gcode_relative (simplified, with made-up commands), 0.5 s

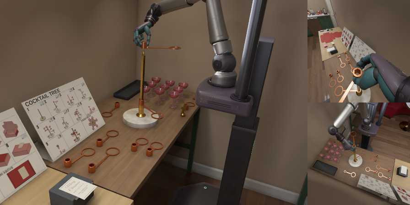R 505 10 469, -42 41 -81, 75 66 -5, 23, tips 16 26 124, 24 63 125, 7 64 125, -10 43 56, -22 41 51. Base. Camera -151 1326 775, 37 -84 -41, -90 -42 6

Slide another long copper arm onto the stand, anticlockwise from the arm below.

G91 G1 X-0.1 Y0.7 Z-7.1 A-1.7 B-2.3 C0.5 S7.9
